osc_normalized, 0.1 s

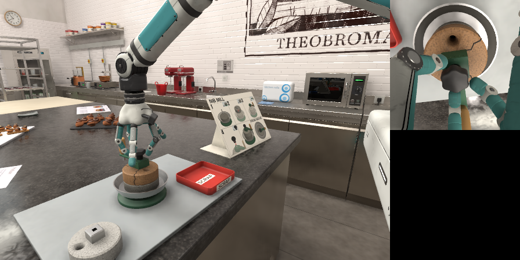R 718 -2 165, 0 -1 -100, 95 31 -1, 42, tips 0 -29 147, 107 -35 134, 17 23 147, -17 23 146, -112 -36 130. Camera 229 457 411, 51 -82 -27, -85 -53 -1

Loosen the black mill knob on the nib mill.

[0.000, 0.000, 0.000, -0.001, 0.001, -0.186, 0.47, 0.000, 0.000, 0.000, 0.000, 0.000, 0.000, 0.000, 0.000, 0.000, 0.000, 0.000, 0.000, 0.000, 0.000, 0.000]
